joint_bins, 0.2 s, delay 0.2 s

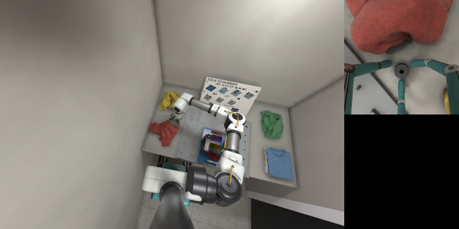R joints 71 20 -94 85 -108 78 -133, 476 28 794, 0 0 -100, 94 34 0, 46, tips 0 -30 199, 25 14 199, -25 15 199. Torso joints 411. Base. Camera 46 5 1912, 40 7 -92, 16 -99 0

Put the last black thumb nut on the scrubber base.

128 128 128 128 128 128 128 58 128 132 128 124 126 128 132 126 128 128 128 128 128
